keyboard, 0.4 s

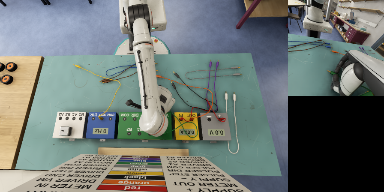R 15 773 237, -20 97 14, 56 0 83, 0, tips 25 53 154, 26 78 157, 9 63 92, -14 60 82, -31 59 74. Base. Camera 774, -4 95 32, 100 5 0

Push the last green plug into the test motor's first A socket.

> a3 r15 w2 middle 0 1 2 ring -1 -1 2 little 1 -1 2
